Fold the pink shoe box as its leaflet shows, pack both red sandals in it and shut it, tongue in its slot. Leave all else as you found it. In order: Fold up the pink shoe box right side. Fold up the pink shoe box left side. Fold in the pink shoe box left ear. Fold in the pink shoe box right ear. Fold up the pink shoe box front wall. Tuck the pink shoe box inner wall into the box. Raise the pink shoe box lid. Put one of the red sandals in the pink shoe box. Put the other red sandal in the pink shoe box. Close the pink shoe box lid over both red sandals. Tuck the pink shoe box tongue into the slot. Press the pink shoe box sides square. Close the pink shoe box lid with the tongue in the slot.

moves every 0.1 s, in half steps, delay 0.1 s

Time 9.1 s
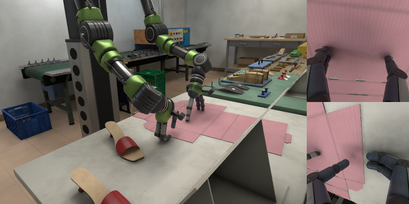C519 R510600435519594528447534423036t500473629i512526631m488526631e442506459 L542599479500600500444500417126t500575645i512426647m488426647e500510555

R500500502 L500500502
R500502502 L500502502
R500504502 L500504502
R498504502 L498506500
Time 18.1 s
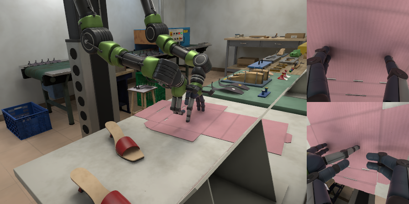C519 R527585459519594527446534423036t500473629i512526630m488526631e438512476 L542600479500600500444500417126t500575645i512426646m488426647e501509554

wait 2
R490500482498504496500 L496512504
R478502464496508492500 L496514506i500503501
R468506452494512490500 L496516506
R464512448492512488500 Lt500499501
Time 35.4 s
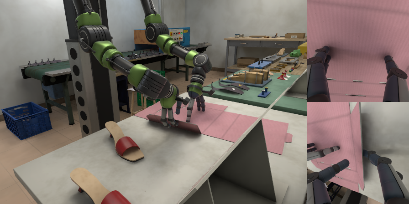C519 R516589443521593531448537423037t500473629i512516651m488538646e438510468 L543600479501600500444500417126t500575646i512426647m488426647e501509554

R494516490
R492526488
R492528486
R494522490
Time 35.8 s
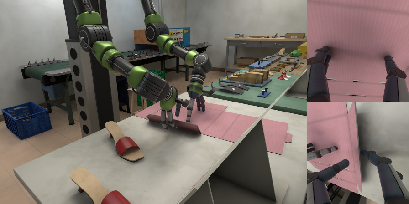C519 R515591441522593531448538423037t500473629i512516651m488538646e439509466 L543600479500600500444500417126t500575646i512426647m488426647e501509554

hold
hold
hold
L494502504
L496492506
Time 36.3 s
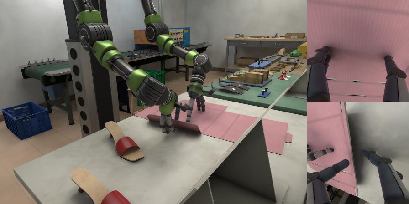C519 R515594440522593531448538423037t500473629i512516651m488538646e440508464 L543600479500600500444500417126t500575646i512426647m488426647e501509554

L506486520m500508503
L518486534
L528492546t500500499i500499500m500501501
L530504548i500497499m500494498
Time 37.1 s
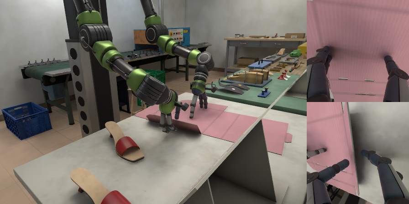C519 R515593441521593531448537423037t500473629i512516651m488538646e439509466 L548599487500600500444500417126t500575645i512427647m488428647e501511559

R512474522
R516476524
R520478526
R520480526502500498500 Lm500497499
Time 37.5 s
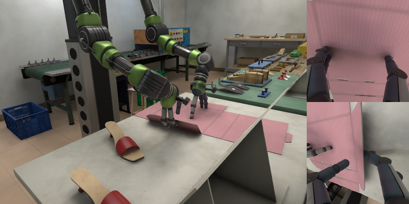C519 R517588444521593531448537423037t500473629i512516651m488538646e438511469 L548600487500600500444500417126t500576645i512426647m488427647e502510558

R520482528502502496500 Li500499499
R520484528502502494500
R520486530502502494500 Lt500499500
R520488530502502494500
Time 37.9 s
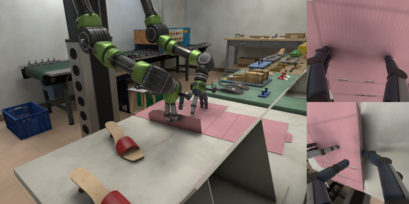C519 R520585449524592531448539424038t500473629i512518651m488538646e437512472 L548600487500600500444500417126t500576645i512426646m488427647e502510558

R520492532502502494500
R520494532502502494500 Lt500499501
R520498530502500494500
R520504532502500494500
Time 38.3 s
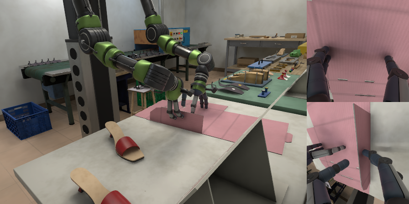C519 R523584453527591532448541425038t500473629i512519651m488538646e436512474 L548600487500600500444500417126t500575645i512426646m488426647e502510558

R518510532502502494500 L498512506i500500501
R518514532502502494500
R516516530502502494500
R516518528502502494500 Lm500497499
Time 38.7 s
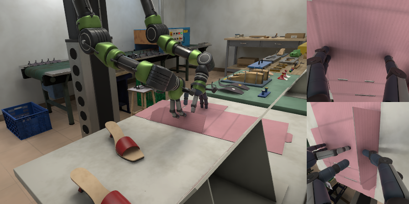C519 R527586459530590533449544426039t500473629i512519651m488538646e436513475 L548600487500600500444500417126t500575646i512425647m488426647e502510558

R514522524502502494500 Lt500499500i500501500
R514524522
R510522520 Lm500499500
Lm500501501
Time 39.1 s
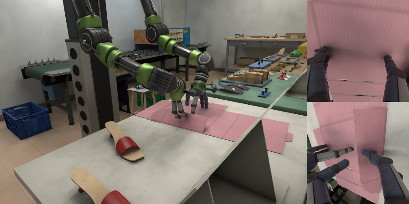C519 R529587461533589533450546427038t500473629i512518650m488538646e437513476 L549600487500600499444500417126t500573646i512423646m488423646e502510558

Li500504502
Lt500503499i500505502m500503502
Lt500504499i500506503m500504502
Lt500505499m500505502
R504508508 Lt500505498i500507502m500506501
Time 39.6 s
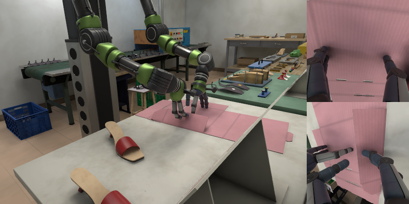C519 R529588461533589532449545427038t500473629i512518649m488538646e437513476 L549600487500600499444499417126t500572647i512423646m488423646e502510558

R502492500502496504500 Lt500505497i500507502m500506501
R498480488502494506500 Lt500505497i500507502
R490474476500494508500 L494512502m500505502
R480476462500496508500 Lm500505502
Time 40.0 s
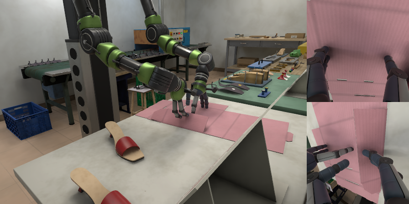C519 R529586461531590532450544426038t500473629i512518651m488538646e438512475 L549600488500600500444500417126t500575645i512425646m488425646e502511558

R470484456498498508500 Lt500503499m500505502
R468492452498498508500 Lm500505502
R468502450498498508500
R470510452498498508500 Li500506503m500505503
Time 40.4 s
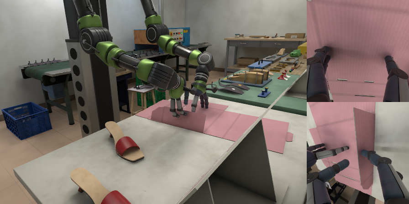C519 R525584454527591532449541425037t500473629i512516651m488538646e437512474 L549600488500600500444500417126t500576645i512426646m488425646e502511558

R470520456498496508500
R476520466498498506500 Lt500502500m500506503
R486512480498498504500 Lt500501500
hold
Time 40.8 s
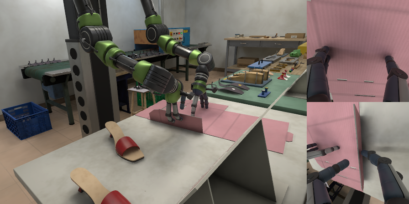C519 R520586447522592531449538423037t500473629i512516651m488538646e439511469 L549600488501600500444501417126t500576645i512426647m488425647e502511558

hold
Lm500507502
Lt500499500
R500494500498500502500 L494508502i500507502
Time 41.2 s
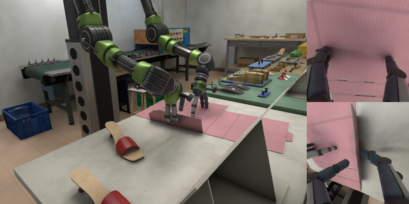C519 R520587446521593531448538423037t500473629i512516651m488538646e439510469 L549600488501600500444501417126t500577645i512426647m488425646e502511558

R498472494494500504500 L496486508494498502500
R496446492486500510500 L500464514490494504500t500498500
R502438502478500514500 L506450524484488504500
R506446516474500518500 L510450528482486504500i500498500m500499500
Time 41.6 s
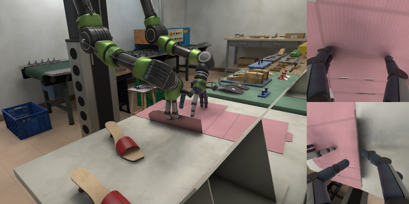C519 R519582444518595526447532421037t500473629i512516651m488538646e438511470 L549597489499600497446497416126t500575645i512431648m488431648e500512560

R508468520480500514500 L508468526486490502500i500495498m500496498
Li500495498m500495498
Lt500500501
hold
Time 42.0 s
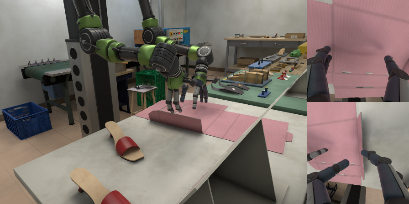C519 R520576446511598516445519419037t500473629i512516651m488538646e436512475 L550591492499599490450490414126t500575645i512427647m488428647e496514567

Li500499500
hold
hold
hold
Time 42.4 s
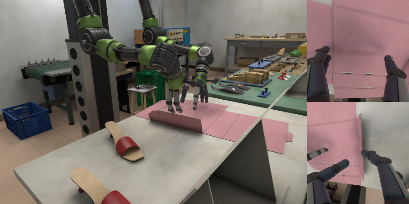C519 R521577446511598516445520419037t500473629i512516651m488538646e437512475 L551592492499599490450490414126t500575646i512426647m488427647e496514567

R496498504 L498500502
L498500502
hold
hold
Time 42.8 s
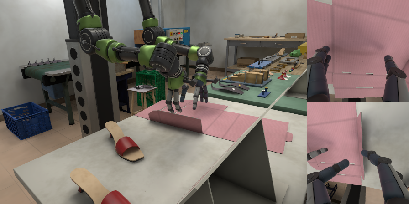C519 R520576446511598516445520419037t500473629i512516651m488538646e436513475 L550592492499599490450490414126t500575646i512426647m488427647e496514567

R498498502
hold
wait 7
R516500528492500504500t500491507i500510496m500501494 L510500520492494502500t500496500i500504500m500504500
R532500552484500510500t500478516i500529496m500510500 L524502540486490504500t500488500i500512500m500512500
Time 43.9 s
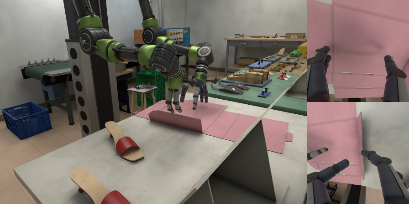C519 R520576446511598516445519419037t500473629i512516651m488538646e436513475 L550592492499599490450490414126t500575646i512426647m488427647e496514567

R546498574480500512500t500473515i500539497m500518502 L536504560480486504500m500512500
R548496580480500512500t500471508i500540498m500521503 L540504566480488504500t500490499i500510499m500511499
R548502580484500510500t500474502i500532499m500526501 L540502568482488502500t500490499i500510499m500511499
R546510574490500508500t500481501i500523499m500516501 L540502566484488502500t500489500i500511500m500512500
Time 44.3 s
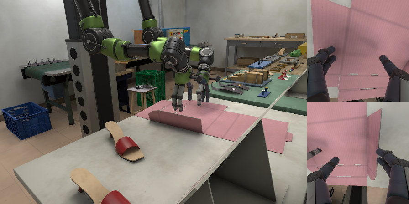C519 R529576459503600504444505417107t500437646i512561648m488561647e439513480 L557592503497597477458478412100t500560646i512442647m488443646e495515572

R542526564492500504500t500488500m500513499 L540504562484488502500t500488500i500512500m500513500
R534542554494500504500 L540506560484488504500t500488499i500513498m500513495
R522560536 L540510558486488502500t500489495i500512494m500512491
R512574522 L536516558488490502500t500488489i500513488m500514485
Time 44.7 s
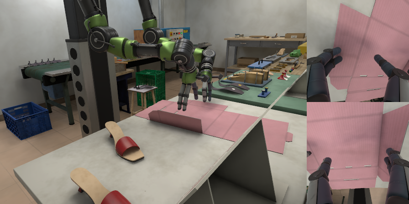C519 R535583469499600500444500417126t500425645i512574647m488573646e445511482 L564593513497595468464469412069t500545644i512457644m488460642e496515575

R504582510m500501500 L532528552t500487485i500512486m500512488
R500580504 L526536544496496500500t500489489i500511490m500510493
R498556500 L516528528t500490494i500505495m500503498
R498528500 Lt500497498i500503499m500503500
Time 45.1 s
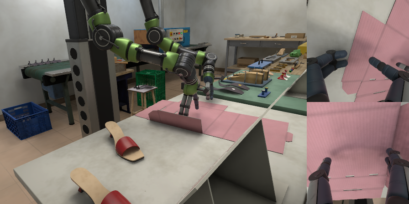C519 R536595470499600500444499417126t500425645i512574647m488574646e448510481 L569598520498593464467466412043t500532631i512470631m488472631e500514576

Lt500497499i500503500
Lt500497498i500502499m500502499
R496498500 Lt500498500i500502500m500501500
hold
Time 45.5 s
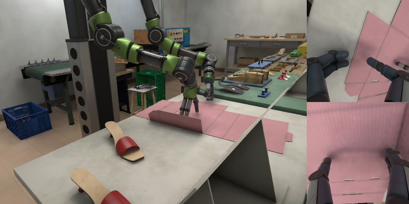C519 R536597470500600500444500417126t500425645i512574647m488574646e450509481 L570599521498593464468466412036t500527629i512473631m488474630e502514576

hold
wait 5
R498498498 L498498498
hold
hold
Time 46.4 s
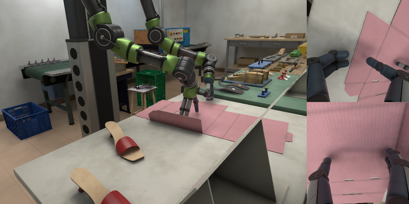C519 R536597470500600500444500417126t500425645i512574647m488574646e450509481 L570599521498594465468466412036t500527630i512474631m488474631e502514576

hold
R498504498 L494502498
R498510498 L492506498
R498514500 L492510498
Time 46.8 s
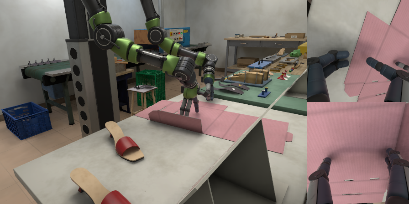C519 R536598470500600500444500417126t500425645i512574647m488574646e450509481 L570599521498594465467466412036t500527630i512474631m488474631e502514576

R498514500 L494510498
R498512502 L494506496
R498510502 L492502496
Ri500499500 L492500494
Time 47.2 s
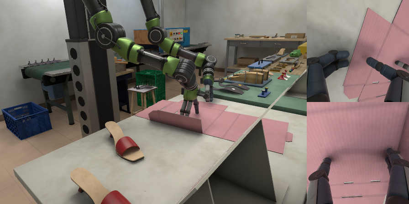C519 R536600470500600500444500417126t500425645i512575646m488575646e451508480 L568601520498593465467466412036t500527630i512474631m488474631e502514576

R498508500 L492500494
Ri500498500 L494500492
Rm500498501 L494500492
Ri500497501 L492500492
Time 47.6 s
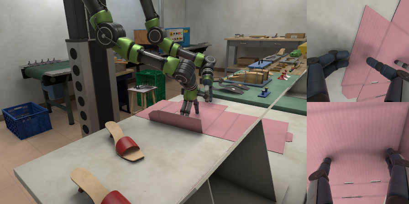C519 R536600470500600500444500417126t500425645i512575646m488575646e452508480 L568601519498594465467466412036t500527630i512474631m488473631e501514576

L492500492
Lm500503500
Ri500496502m500497502
Lm500506500
Rm500496502 Lm500506499
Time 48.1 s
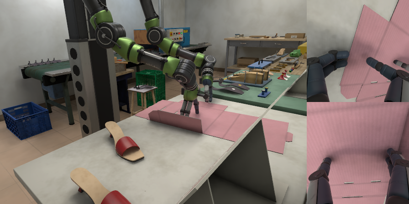C519 R536600470500600500444500417126t500425646i512575646m488575647e452508480 L567601519498594465467466412038t500527630i512474631m488470631e501514576

Ri500495502 Lm500507499
Rm500496501 Lm500508499
L494500496
Ri500495502m500496501 L494494496m500509499
L494490494m500510498
L494486494
Ri500494502m500495502 L494484496m500511497
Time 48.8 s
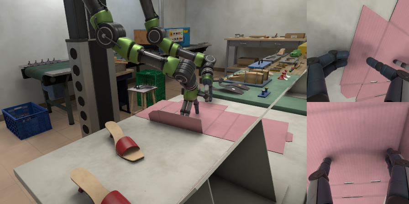C519 R536600470500600500444500417126t500425645i512575646m488575646e452508480 L567600519498594465467466412038t500527630i512474631m488470632e500514576

L494484496m500512497
L492482494m500513496
L492482492
L492484492m500513495
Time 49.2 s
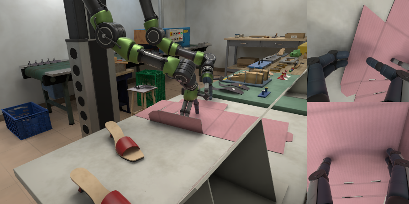C519 R536600470500600500444500417126t500425645i512575646m488575646e452508480 L567597518499594465467466412037t500527630i512474631m488471632e498515576

Ri500494503
Rm500494502 Lm500514495
hold
Ri500493502
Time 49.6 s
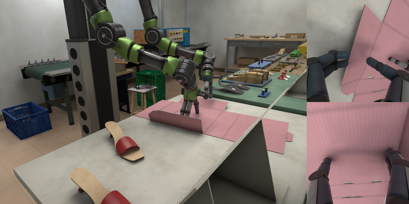C519 R536600470500600500444500417126t500425646i512575647m488575646e452508480 L567595518498594465467467412036t500527630i512474631m488473630e498515577

hold
Li500509504
Li500506505
Li500504505
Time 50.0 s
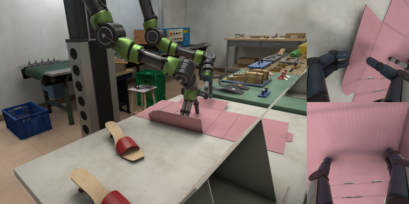C519 R536600470500600500444500417126t500425646i512574646m488574646e452508480 L567595518498594465467467412034t500527630i512477633m488474630e498515577

Li500497505
Li500497505
Ri500494503 Li500495505
Rm500495503 Li500494505
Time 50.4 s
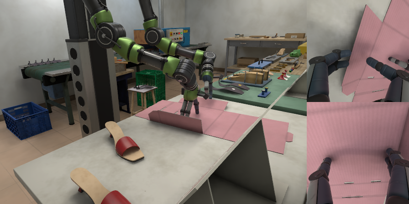C519 R536600470500600500444500417126t500425646i512574646m488574646e452508480 L567595518498594465467467412035t500527630i512476640m488474630e498515577

Li500493504
Li500493504
Rm500494502 Li500493504
Rt500499499 Li500495502
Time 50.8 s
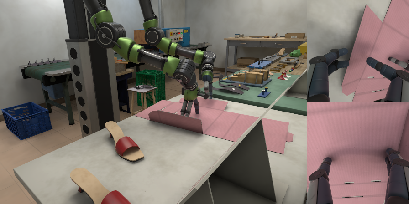C519 R536600470500600499444499417126t500425646i512574647m488574647e452508480 L567595518498594465467466412039t500527630i512466646m488474630e498515577

Ri500493502
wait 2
L492500494498508506500
Ri500494502 L492500492498514510500
Rt500499500m500494501 L492500492500520512500
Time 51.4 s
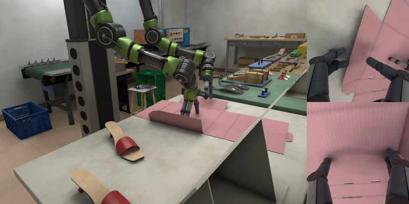C519 R536600470500600499444499417126t500425645i512574647m488574647e452508480 L567595518498594465466466412040t500527630i512464646m488474630e498515576

L492502492500522512500
L492502494500522514500m500511497
L492502494498522514500
Ri500494502 L492502494498522514500
